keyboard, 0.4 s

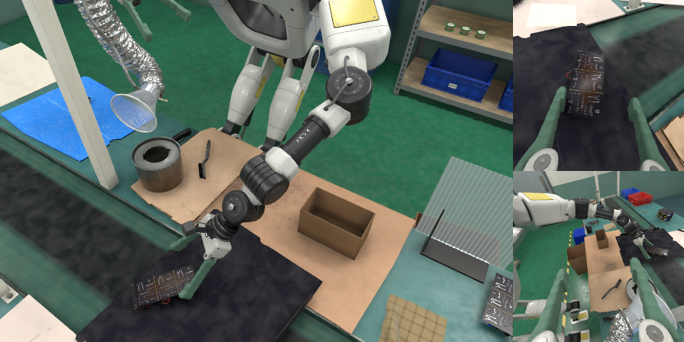R -235 484 1003, 69 50 -53, -62 2 -78, 124. L -188 874 502, -64 74 -21, -31 0 95, 124. Camera 1658, 0 72 69, 100 0 0

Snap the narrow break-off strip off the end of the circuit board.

L> a2 s6
